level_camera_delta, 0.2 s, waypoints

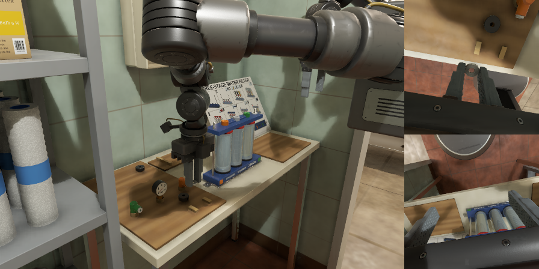R 337 167 870, 0 100 0, -64 0 -77, 110. L -20 373 681, -1 100 1, 69 0 73, 21. Base. Camera 481, 0 34 94, 100 -1 0

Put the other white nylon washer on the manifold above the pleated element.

R500500500 L527392585499500499492 B500500500
